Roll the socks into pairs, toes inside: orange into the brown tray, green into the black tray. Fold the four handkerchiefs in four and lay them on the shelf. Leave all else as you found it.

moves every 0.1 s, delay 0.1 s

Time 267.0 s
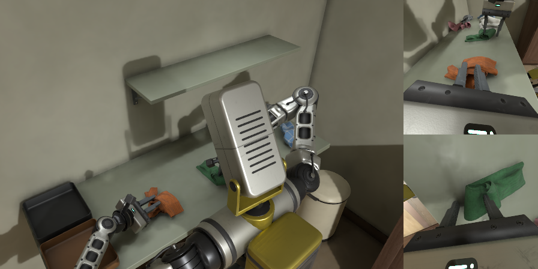C537 R523726477487597520447476581056e590649498 L462715442557528577566541437017e426695328

hold
R500501501500500500493
R499501502
R499501502500500500494
R499501502
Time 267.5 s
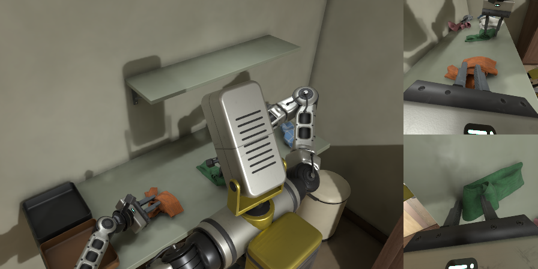C537 R522726478486597521447475581037e590649498 L462715442557528577566541437017e426695328

R499501502500500500493
R498501503
R499502502499500499494
R499501502
R499501503500500500493
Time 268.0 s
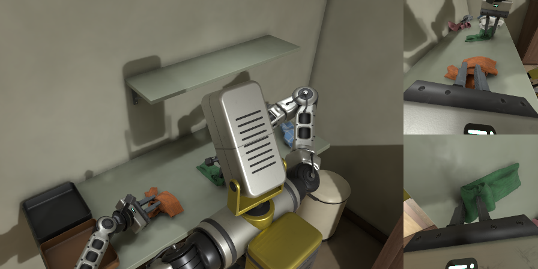C537 R521726479487597521447475581025e589649498 L462715442557528577566541437017e426695328

R498502503500500500500
R498502503499500500493
R498501503
R498502503500500500494
R498501503
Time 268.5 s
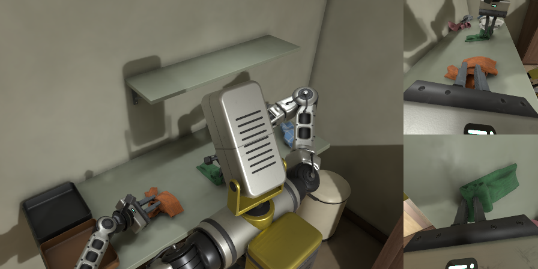C537 R520726480487597521447475581009e589649499 L462715442557528577566541437017e426695328

R498501503500500500495
R498501504500500500495
R498501504
hold
R499502502
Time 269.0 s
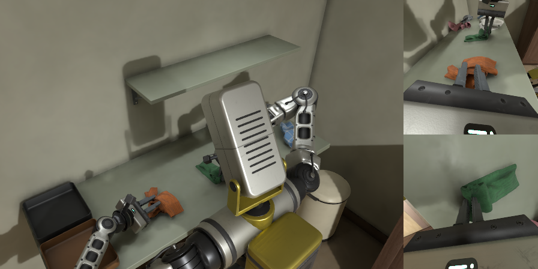C537 R520726482487597521447475581008e589650499 L462715442557528577566541437017e426695328

hold
hold
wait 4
R501499499498500499500
R502495498496500498500
R504491496494500497500
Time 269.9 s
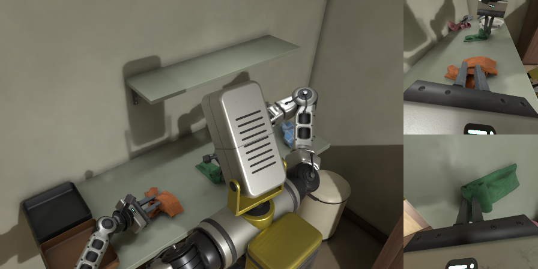C537 R520725481488597519447478582007e590650499 L462715442557528577566541437017e426695328

R505489494493499495500
R505488493492499494500
R506489492491499494500
R508490490489499493500
R507490490488498492500
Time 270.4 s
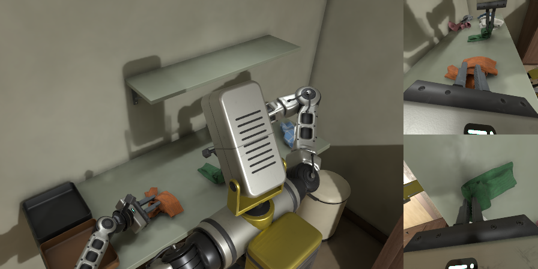C537 R524719477499600501444498583007e591649498 L462715442557528577566541437017e426695328

R505492491488498492500
R504494494488498492500
R501496498488498492500
R497497502488498491500e483500503
R494498506488497491500
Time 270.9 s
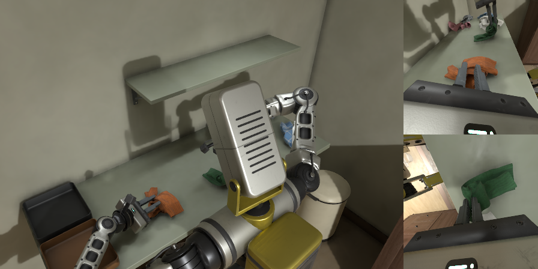C537 R525716475513597481443523579007e586649499 L462715442557528577566541437017e426695328

R493498508488497491500
R493499508488498491500
R493499508489498492500
R493501508489497492500
R493503507489497491500
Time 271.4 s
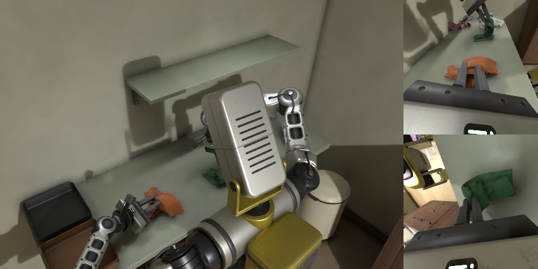C537 R521715479532586460445552566007e574653501 L462715442557528577566541437017e426695328

R493504507489497491500
R493505508489497491500
R494506508491498492500e475510500
R494506507493498493500
R494507506493498494500
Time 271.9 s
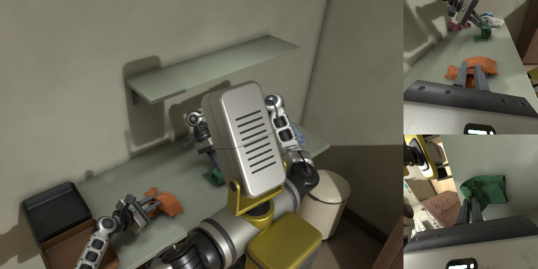C537 R517717483547570447453571552007e559659502 L462715442557528577566541437017e426695328

R494508506493498494500
R495507505495499495500
R497505503497499497500
R499503502498499498500
hold
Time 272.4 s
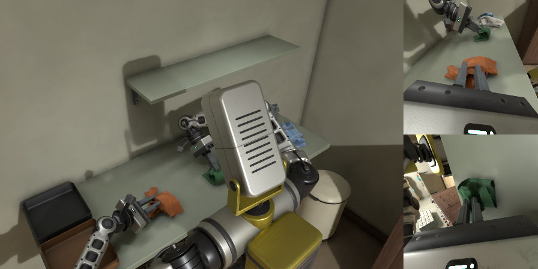C537 R515720486554562443457578545007e552665501 L462715442557528577566541437017e426695328

hold
hold
hold
hold
R499500501
R497501502
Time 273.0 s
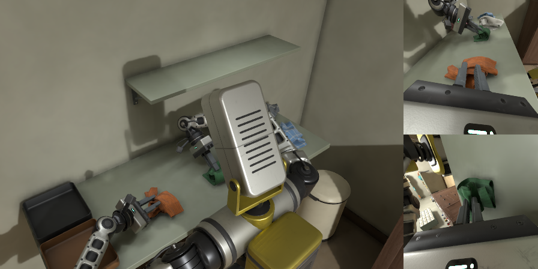C537 R514721486554561443458579545007e551665501 L462715442557528577566541437017e426695328

R495501504
R495501505
R495501505
R494501505500500500500e492499496
R495501504e492497496
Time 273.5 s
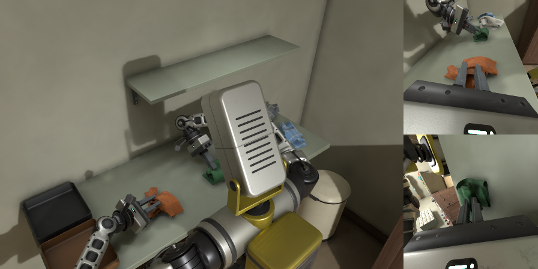C537 R511721488554561443458579545007e548666499 L462715442557528577566541437017e426695328

R497501503501500500506e495497497
R499499501e497498499
R501498499500500500507e500497500
R502497499e501498501
R502497499500500500505
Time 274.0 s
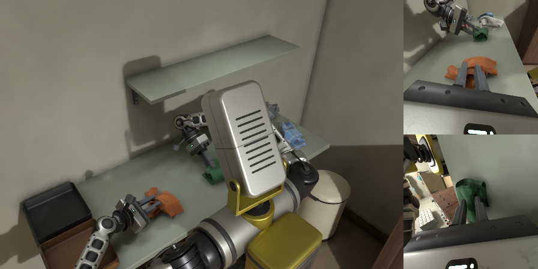C537 R511720489554562443458579545024e547665499 L462715442557528577566541437017e426695328

R501497498
R501498498
hold
R500499500
R498497502501500501500
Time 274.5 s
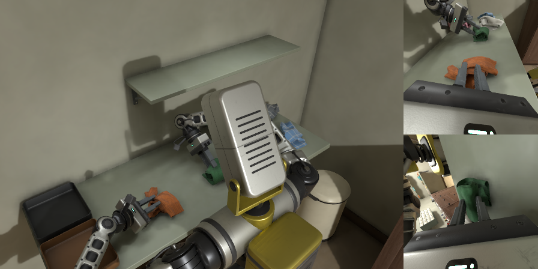C537 R512720488554562443458579545024e548664499 L462715442557528577566541437017e426695328

R496495504502500502503
R496494504503500503500
R496494504503500503500
R497494504503500503500
R496493505503500503503
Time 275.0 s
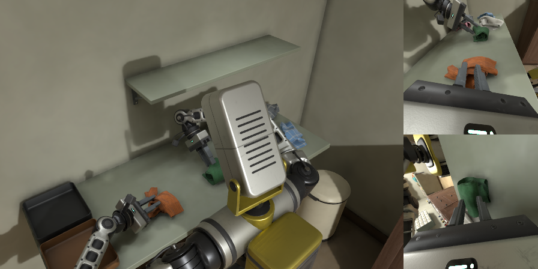C537 R509716491550568447453573549030e548661498 L462715442557528577566541437017e426695328

R496493505503500502500
R496493504503500502500
hold
hold
hold
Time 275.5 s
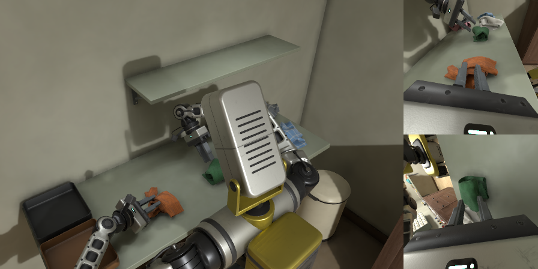C537 R508714492549571449452571552030e548659498 L462715442557528577566541437017e426695328

R500500500
hold
L498499498
L494497493
L488494486
L481491479
L477489475
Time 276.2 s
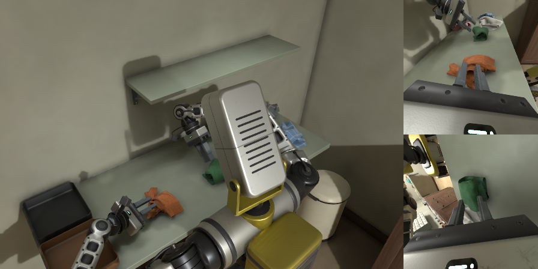C537 R508714492549571449452571552030e548659498 L457713436557528577566541437017e428691322

L476488473
L478488475
L483491481
L488494487
L490495490
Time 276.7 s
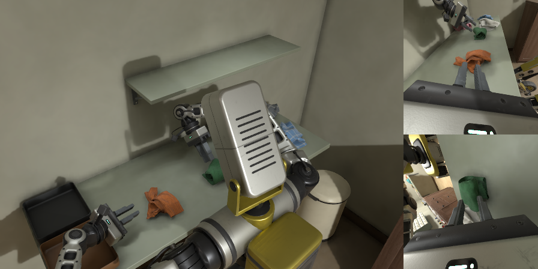C537 R508714492549571449452571552030e548659498 L446707424557528577566541437017e432679313

L491496490
L491496489e504493494
L491496489e504495494
L491495490e504498495
Re500499501 L492496492e504504495
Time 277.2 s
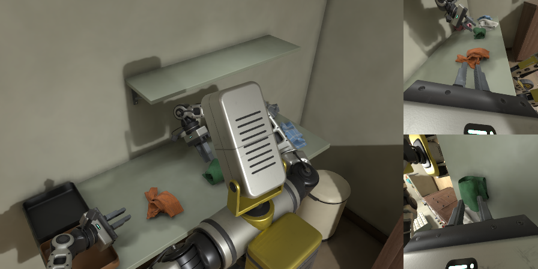C537 R508714492549571449451571552030e548659498 L441704418557528577566541437017e435676310

hold
hold
hold
hold
R496497496502501502500 L499499499
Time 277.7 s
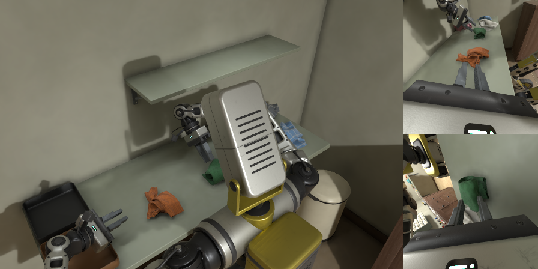C537 R508714492549571449452571552030e548660498 L440704417557528577566540436017e436677309

R492495492505501505503 L499498498
R488492487508502507500 L498496497
R485491483510502509500e508480496 L497495497
R484493479510502510500e508479495 L497496496
R484495476510503509504e507481494 L497496496
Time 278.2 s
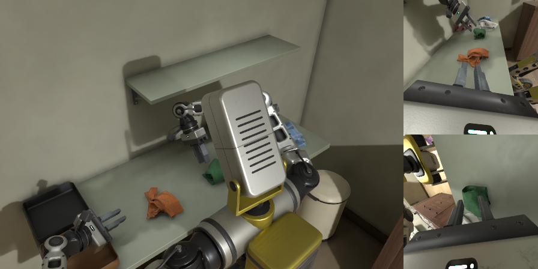C537 R501710484536584459444554563033e552651496 L439703416557528577566541436017e437676308

R486497473511504509500 L497496496
R487498470511503509500 L497496496
R487498468511503509500 L497496496
R486498467511504509505 L497496497
R483499469511504509500 L497495496
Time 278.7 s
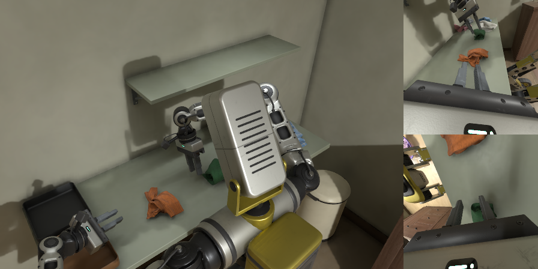C537 R494709467518596477441529576042e553641492 L437700414557528577566540436017e438676307

R480500472511503509500e487481483 L497495496
R475500473509503507500e480483480 L497496496e502502498
R472501474507503505500e474488478 L497496496
R469502474507503505500e472492476 L497496497
R468502473507503505504 L498496496
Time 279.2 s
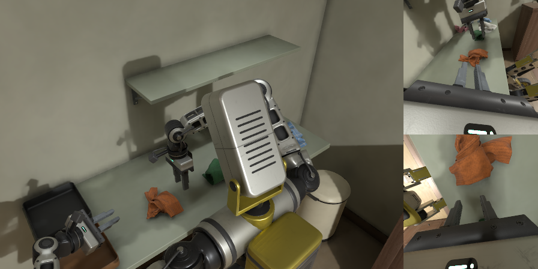C537 R478710450504600495444506583042e541633480 L436698411557528577566540436017e439676306

R467503475507503505500 L497496496
R467504477507503505500 L497496496
R469510478506503504500 L497496496
R472516481504502503500 L497496497
R478517486502502502500 L497497498
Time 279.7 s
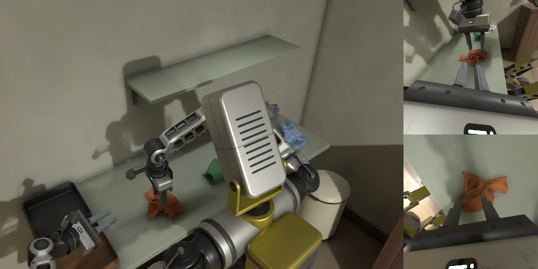C537 R461715438497600505448494585046e525635465 L434696409557528577566541436017e440676305

R484514491 L498497498
R492508496500501501500
R498503499
hold
hold
R500503500
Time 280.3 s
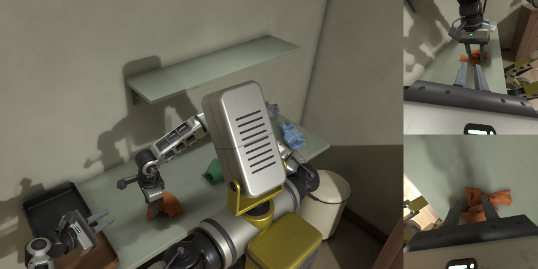C537 R458718436496600506450493586046e521638463 L434695409557528577566541436017e440676305

R500507501
R500511501501501500500
R500513501501502500500
R501515500500502500500
R501515501
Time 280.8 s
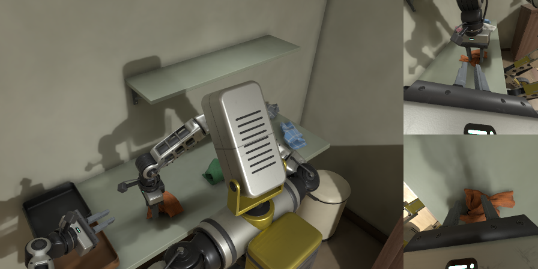C537 R459724436496600506452493587046e519640462 L434695409557528577566541436017e440676305

R500511501500501500500
R500508501
hold
hold
hold
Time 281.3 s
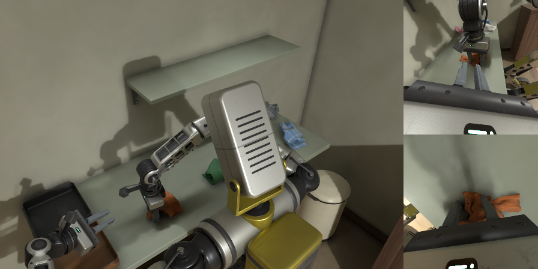C537 R459728437496600507452493588046e518642463 L434695409557528577566541436017e440676305

R500501500
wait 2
R500501500
R500502500
hold
R500501500500500500495
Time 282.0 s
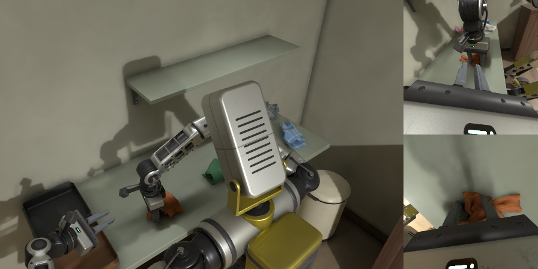C537 R459728437496600507452493588046e518642463 L434695409557528577566541436017e440676305

R499501501
R499501501500500500491
R499501501
R499501502500500500495
R499502503
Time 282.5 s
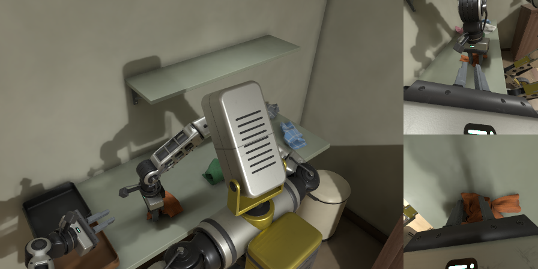C537 R458728437496600507452492588031e518642463 L434695409557528577566541436017e440676305

R499502502499500500495
R499501503
R499502502500500499495
R499502503
R499502502500500500495
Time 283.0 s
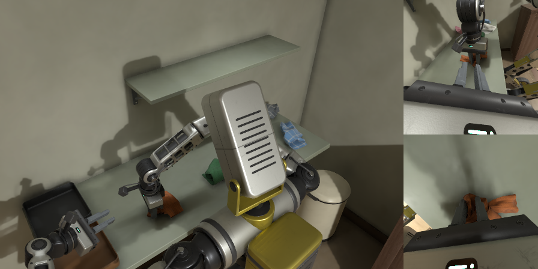C537 R458728438497600507452493588021e518643463 L434695409557528577566541436017e440676305

R499502503
R499502502500500500495
R498502503
R499502503500500500496
R499501503
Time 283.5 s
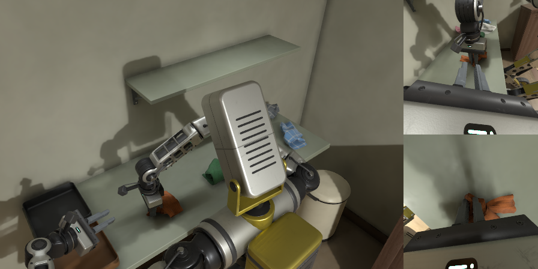C537 R457728439497600507452492588006e518643463 L434695409557528577566541436017e440676305

R499502503
R499502503
R499502503
R499502502
hold
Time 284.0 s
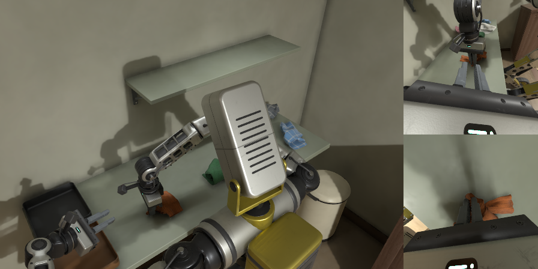C537 R457728440496600507452492588006e518643464 L434695409557528577566541436017e440676305

hold
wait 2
R499495499
R498487497502501501500
R497477495503501502500
R497470494504500503500
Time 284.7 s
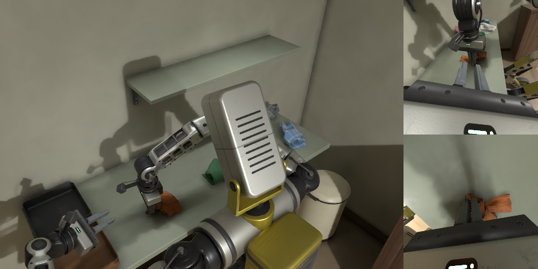C537 R456724439496600509453490588005e519640462 L434695409557528577566540436017e440676305

R498467498507499504500
R498467502509498504500
R498466504510498505500
R498466505510497506500
R499466505510497506500
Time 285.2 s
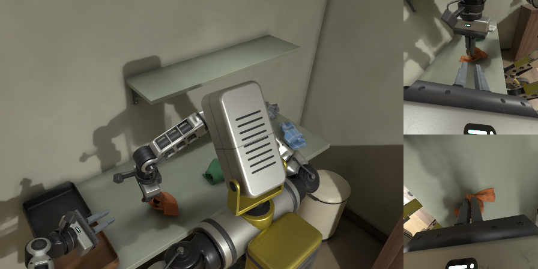C537 R455704440485596525452471583005e525629456 L434695409557528577566541436017e440676305

R498466506510498505500e513481486
R497466507510498505500
R497467507509497506500
R497468509509497506500
R496468511510497506500
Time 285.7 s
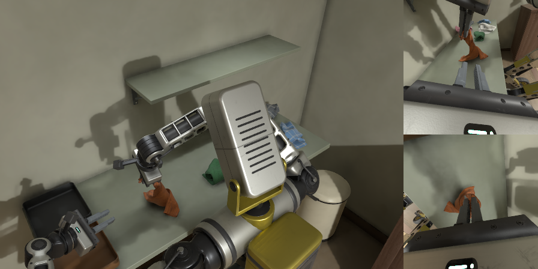C537 R453687443474588539452453574005e532620450 L434695409557528577566541436017e440676305

R494467512509497506500
R494467514509497506500
R493468516509497507500e508496504
R493469516509497507500e507497506
R492469516509498506500e505499507
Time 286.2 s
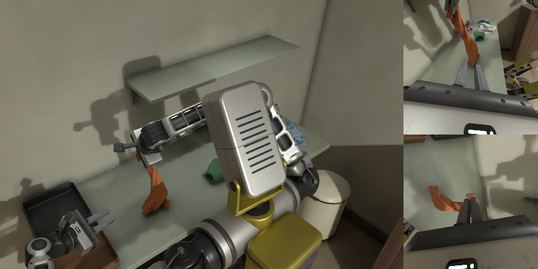C537 R450669450461576551455435562005e538617450 L434695409557528577566540436017e440676305

R492468515510498506500e503499505
R491469515509498506500
R491470515508499506500e502500502
R491470516508500506500e499503505
R491471517507500506500 L500500500
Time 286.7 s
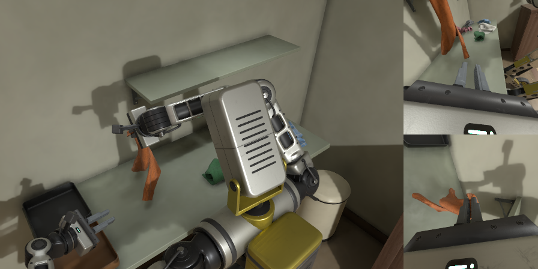C537 R445650460451560563463420547005e539617453 L434695409557528577566540436017e440676305

R490471517507500506500
R489472517508500505500
R491478514506500504500
R494484510504500503500
R497492505503500502495
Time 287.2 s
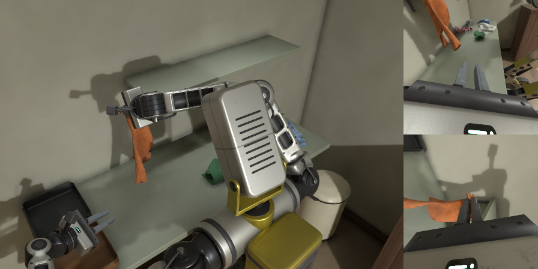C537 R440637468446549568470413539005e538617452 L434695409557528577566541436017e440676305

R498498502
hold
R500500500
hold
hold
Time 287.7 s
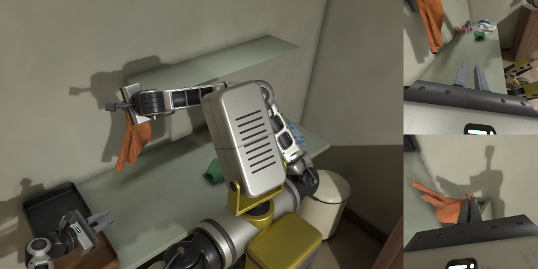C537 R439636468446547569471412537004e538617452 L434695409557528577566541436017e440676305

hold
hold
hold
hold
hold
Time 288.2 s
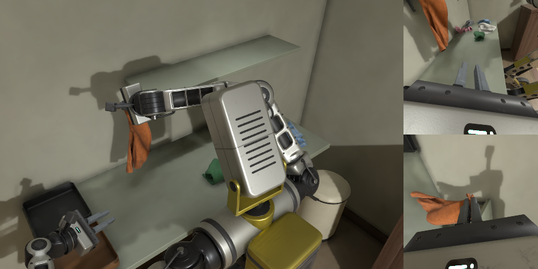C537 R439636468446547569471412537004e538617452 L434695409557528577566541436017e440676305

hold
hold
hold
hold
hold
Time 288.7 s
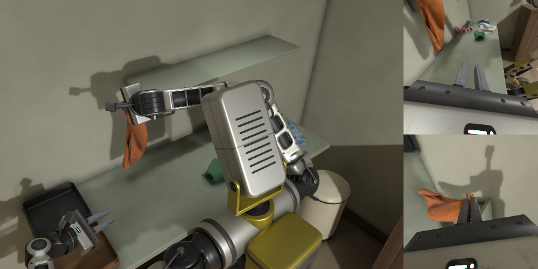C537 R439636468446547569471412537004e538617452 L434695409557528577566541436017e440676305

hold
hold
hold
hold
hold
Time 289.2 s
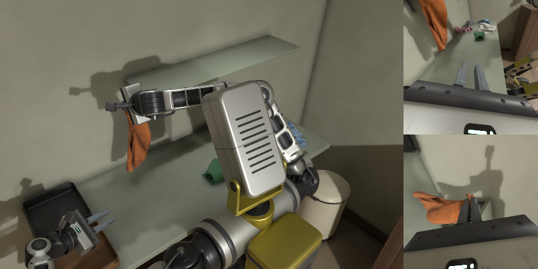C537 R439636468446547569471412537004e538617452 L434695409557528577566541436017e440676305

hold
hold
hold
hold
hold
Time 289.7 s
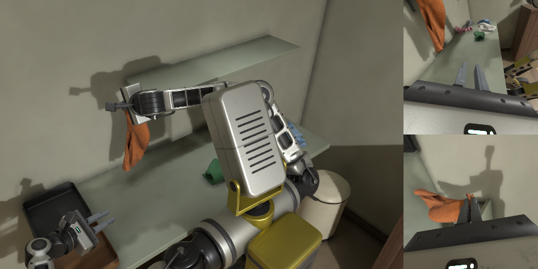C537 R439636468446547569471412537004e538617452 L434695409557528577566541436017e440676305

hold
hold
hold
hold
hold
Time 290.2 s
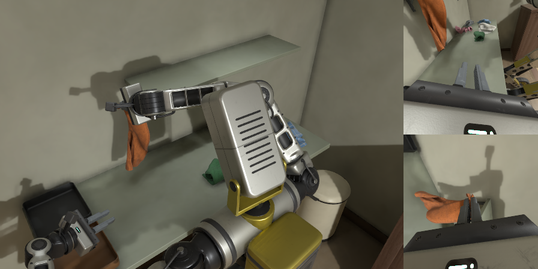C537 R439636468446547569471412537004e538617452 L434695409557528577566541436017e440676305

hold
hold
hold
hold
hold
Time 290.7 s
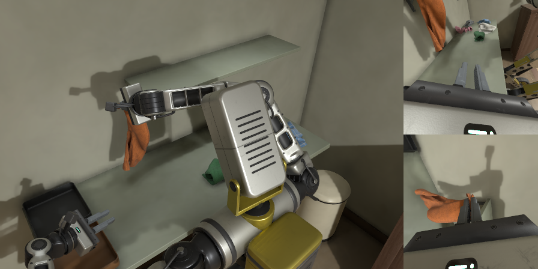C537 R439636468446547569471412537004e538617452 L434695409557528577566541436017e440676305

hold
hold
hold
hold
hold
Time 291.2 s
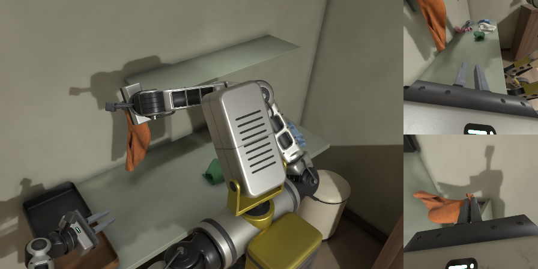C537 R439636468446547569471412537004e538617452 L434695409557528577566541436017e440676305

hold
hold
hold
hold
hold
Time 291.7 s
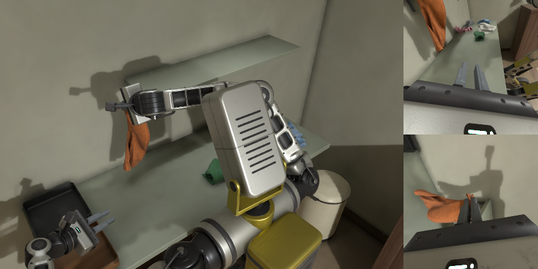C537 R439636468446547569471412537004e538617452 L434695409557528577566541436017e440676305

hold
hold
hold
hold
hold
